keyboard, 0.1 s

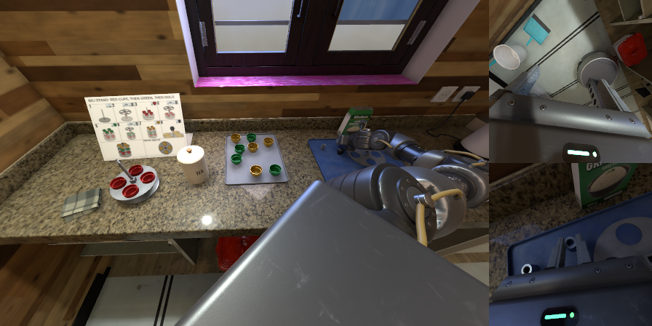R 516 556 678, 10 64 76, 99 0 -13, 20. L -531 361 -183, 0 100 0, 73 0 68, 110. Base. Head -43 47. Camera 602, 0 73 68, 100 0 0

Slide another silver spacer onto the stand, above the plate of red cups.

R> a5 r10 s1 q1 x20
